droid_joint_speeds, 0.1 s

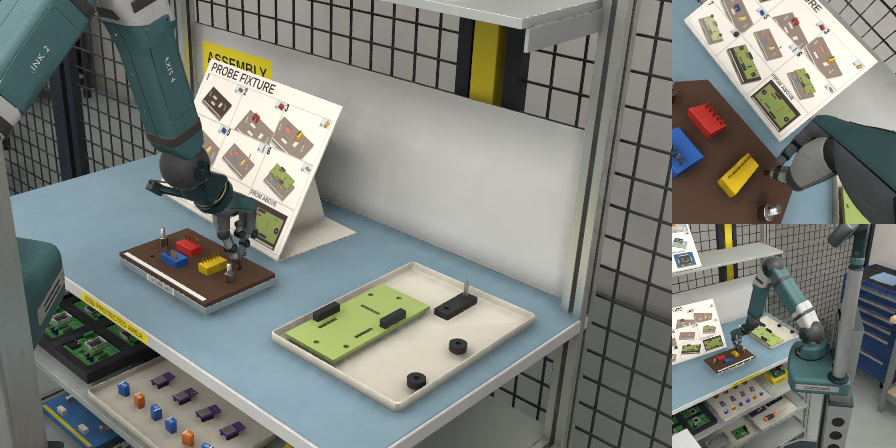R joints 37 39 125 -24 -1, 469 -293 910, 4 -4 -100, 80 -60 6, 0, tips 15 38 124, 16 56 125, 6 45 62. Torso joints 718. Base. Camera -906 -447 1608, 91 -1 -42, 0 -100 1

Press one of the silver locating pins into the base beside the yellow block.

[0.00, 0.00, 0.00, 0.00, 0.00, 1.00, 0.000, 0.000, 0.000, 0.000, 0.000, 0.000, 0.000, 0.000, 0.000, 0.000, 0.000, 0.000, 0.00]
